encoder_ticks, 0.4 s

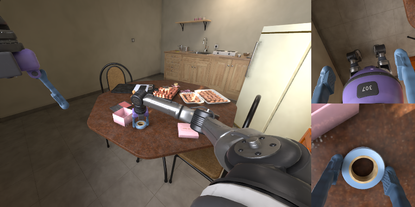R joints 51 50 -44 79 53 -90 51, 582 -454 20, 20 -13 -97, -56 -83 0, 67. L joints 112 -1 -74 69 106 -111 76, 443 -51 352, 0 0 -100, 0 -100 0, 100. Torso joints 156. Camera 102 -67 493, 60 -65 -48, -74 -68 0
2632,2619,1543,2951,2653,1028,2630,67,3320,2033,1203,2833,3255,784,2918,100,156

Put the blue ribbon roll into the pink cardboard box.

2719,2582,1549,2906,2651,962,2606,58,3320,2033,1203,2832,3255,784,2917,100,156
